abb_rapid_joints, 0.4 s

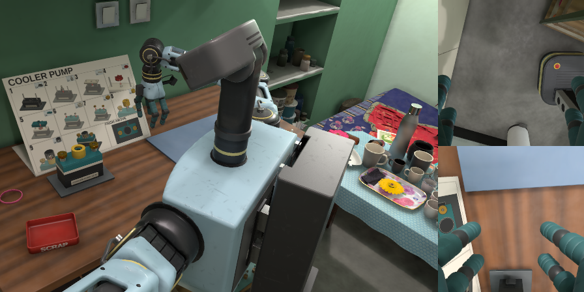R joints 83 69 -73 94 -92 101 48, 477 -384 151, 0 0 -100, -92 40 0, 56, tips 19 -36 131, 19 36 131, -19 36 131, -19 -37 131. L joints 30 119 -26 111 -64 88 -83, 337 471 221, 0 0 -100, 0 -100 0, 112, tips 19 66 131, 19 -66 131, -19 -66 131, -19 66 131. Torso joints 632. Base. Camera -160 576 811, 32 -78 -55, -89 -44 11
T_ROB_R: MoveAbsJ [83.3,69.2,-72.7,94.4,-91.7,101.3,48.4], vmax, fine, tool0;
T_ROB_R: g_MoveTo 56.2;
T_ROB_R: Set_thumb [18.9,-36.4,130.6];
T_ROB_R: Set_index [18.6,35.9,130.6];
T_ROB_R: Set_middle [-18.6,36.2,130.9];
T_ROB_R: Set_ring [-18.6,-36.7,130.9];
T_ROB_L: MoveAbsJ [30.0,119.3,-25.6,111.1,-63.8,88.0,-83.4], vmax, fine, tool0;
T_ROB_L: g_MoveTo 111.7;
T_ROB_L: Set_thumb [18.6,66.1,131.0];
T_ROB_L: Set_index [18.6,-66.1,131.0];
T_ROB_L: Set_middle [-18.6,-66.1,131.0];
T_ROB_L: Set_ring [-18.6,66.1,131.0];
Set_torso [632.3];
Set_base [0.0,0.0,0.0];

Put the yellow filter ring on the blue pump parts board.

T_ROB_R: MoveAbsJ [86.4,52.9,-73.2,88.6,-92.5,103.7,58.8], vmax, fine, tool0;
T_ROB_R: g_MoveTo 56.5;
T_ROB_R: Set_index [18.6,36.2,130.6];
T_ROB_R: Set_middle [-18.6,36.6,130.9];
T_ROB_R: Set_ring [-18.6,-36.5,130.9];
T_ROB_L: MoveAbsJ [30.2,119.3,-25.8,111.1,-63.8,87.9,-83.4], vmax, fine, tool0;
Set_base [-0.1,0.0,0.0];
